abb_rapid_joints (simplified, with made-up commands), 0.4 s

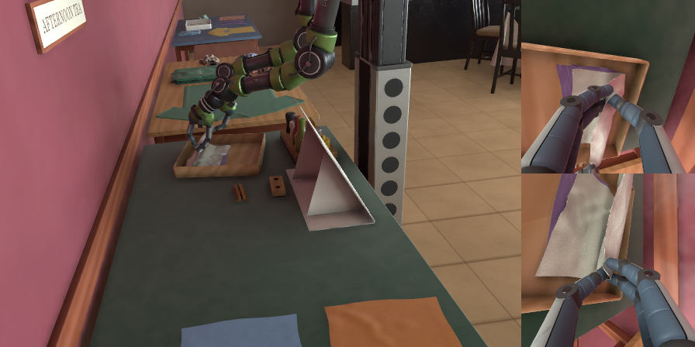R joints 15 -4 81 15 -81 -39, 492 -222 92, 61 42 -67, 71 9 70, 0, tips 0 -4 145, 12 5 147, -12 3 147. L joints -33 7 71 -36 -33 -132, 542 -21 102, 21 -4 -98, 97 -14 22, 0, tips 0 6 145, 12 -1 147, -12 -3 148. Torso joints 840. Base. Camera 469 1629 743, -8 -90 -42, -99 12 -7
T_ROB_R: MoveAbsJ [15.1,-4.1,81.1,15.1,-80.5,-38.5], v10, fine, tool0;
T_ROB_R: g_MoveTo 0.0;
T_ROB_R: Set_thumb [0.0,-3.7,145.1];
T_ROB_R: Set_index [11.5,5.0,146.7];
T_ROB_R: Set_middle [-11.5,2.9,146.8];
T_ROB_L: MoveAbsJ [-32.9,7.0,70.6,-36.5,-32.9,-132.3], v10, fine, tool0;
T_ROB_L: g_MoveTo 0.0;
T_ROB_L: Set_thumb [0.0,5.8,145.3];
T_ROB_L: Set_index [11.5,-1.4,146.7];
T_ROB_L: Set_middle [-11.5,-2.6,147.8];
Set_torso [840.4];
Set_base [0.0,0.0,0.0];

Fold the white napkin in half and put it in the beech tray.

T_ROB_R: MoveAbsJ [13.3,-5.1,80.4,13.8,-83.0,-31.0], v80, fine, tool0;
T_ROB_R: Set_thumb [0.0,15.4,134.1];
T_ROB_R: Set_index [11.5,-11.0,139.2];
T_ROB_R: Set_middle [-11.5,-11.8,138.3];
T_ROB_L: MoveAbsJ [-33.5,6.1,68.4,-36.6,-31.5,-131.7], v80, fine, tool0;
T_ROB_L: g_MoveTo 0.2;
T_ROB_L: Set_thumb [0.0,-13.8,134.4];
T_ROB_L: Set_index [11.5,15.2,138.0];
T_ROB_L: Set_middle [-11.5,15.1,138.3];
